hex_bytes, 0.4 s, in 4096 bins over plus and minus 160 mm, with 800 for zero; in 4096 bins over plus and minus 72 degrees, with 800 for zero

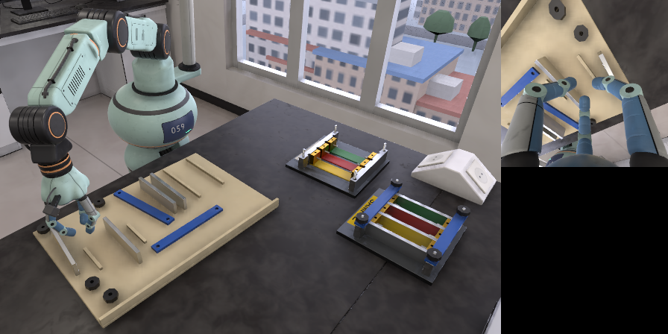R -378 607 628, 8 100 -4, -92 9 37, 27, tips 0 -22 146, 18 11 146, -19 11 146. Base. Camera 733, 0 58 82, 100 0 0

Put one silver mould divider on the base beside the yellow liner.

839A6480F7B37BA3E1CF0800800800800800800800800800800800800
